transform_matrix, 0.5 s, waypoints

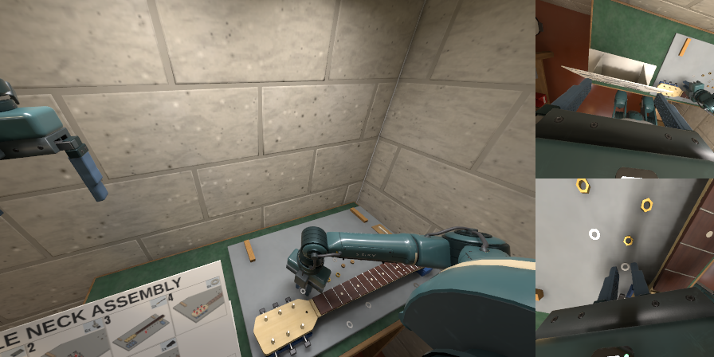R 336 -242 38, 0 2 -100, -87 -49 -1, 22. L 414 184 448, 0 0 -100, 0 -100 0, 110. Base. Head -22 32. Camera 112 -34 610, 79 -32 -53, -37 -93 0
right matrix: 0.488 -0.873 0.005 0.336 -0.873 -0.488 0.017 -0.242 -0.012 -0.012 -1.000 0.038; gripper: 0.022
left matrix: 1.000 0.000 0.000 0.414 0.000 -1.000 0.000 0.184 0.000 0.000 -1.000 0.448; gripper: 0.110
base: 0.000 0.000 0.000
head: -0.383 0.560

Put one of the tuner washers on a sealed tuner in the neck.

right matrix: 0.487 -0.873 0.005 0.336 -0.873 -0.487 0.017 -0.242 -0.012 -0.013 -1.000 0.025
